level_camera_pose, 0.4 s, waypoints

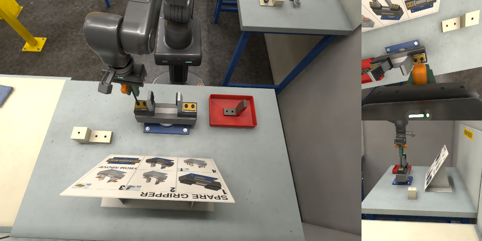R -151 494 312, 0 100 -1, -98 0 17, 17. Camera 719, 2 92 39, 100 -2 0
R462624328500600499402500517017

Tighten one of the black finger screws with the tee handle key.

R462624328500600500458500591000
